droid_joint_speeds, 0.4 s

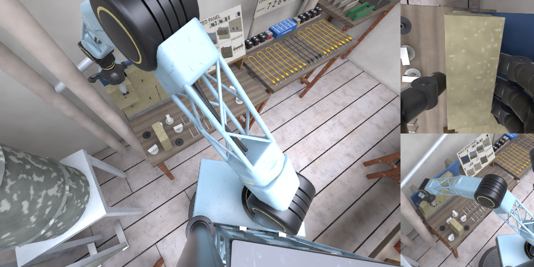R joints -61 43 -4 85 -3 37 19, 517 691 342, 20 17 -97, 73 63 26, 45, tips 0 -36 175, 30 33 178, 0 33 178, -30 33 178. Torso joints 637. Base. Camera 0 212 1015, 41 6 -91, 14 -99 0

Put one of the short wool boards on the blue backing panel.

[0.03, 0.08, 0.01, -0.17, 0.01, 0.08, -0.02, 0.80, 0.000, 0.000, 0.000, 0.000, 0.000, 0.000, 0.000, 0.000, 0.000, 0.000, 0.000, 0.000, 0.000, 0.000, 0.000, 0.000]
